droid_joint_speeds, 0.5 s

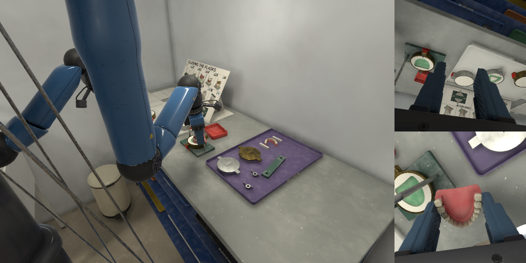R joints 18 -8 117 -2 -99 -122, 396 -326 130, 15 -9 -98, -96 -24 -13, 54. L joints -40 1 128 0 -103 -1, 392 -46 250, 32 -27 -91, 66 75 1, 38. Torso joints 842. Base. Camera -302 -380 580, 85 7 -52, 5 -100 -6

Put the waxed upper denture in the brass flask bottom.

[-0.28, 0.48, -0.79, 0.15, -0.08, -0.53, 0.47, 0.00, 0.00, 0.00, 0.00, 0.00, 0.00, 0.60, 0.000, 0.000, 0.000, 0.000]
